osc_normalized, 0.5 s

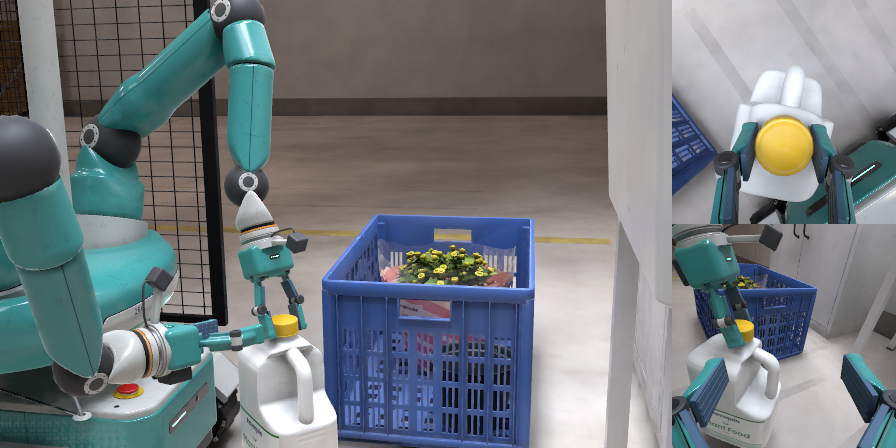R 414 -138 356, 56 83 -7, 82 -54 17, 96. L 432 16 307, 29 -23 -93, -61 -79 0, 46. Camera 803 -1175 763, -22 95 -23, 97 22 -2

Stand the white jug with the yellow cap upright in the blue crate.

[0.000, 0.000, 0.000, 0.000, 0.000, 0.000, -1.00, -0.006, 0.000, 0.162, 0.000, 0.000, 0.000, 0.25]
